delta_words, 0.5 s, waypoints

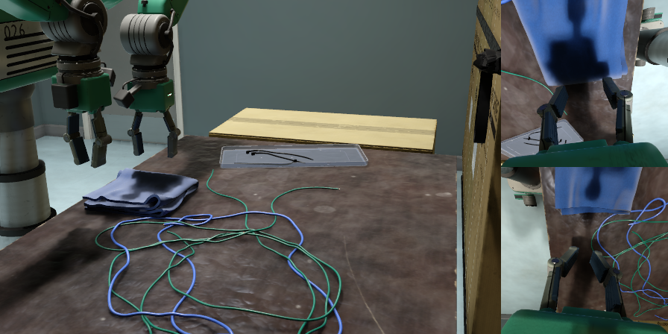R -261 276 865, 0 100 0, 89 0 -45, 22. L -189 320 1047, 0 100 0, -97 0 24, 56. Base. Camera 396, -1 32 95, 100 2 0

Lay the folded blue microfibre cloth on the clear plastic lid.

R right 1 L left 2 down 51 cw 3 close 12 B500500500
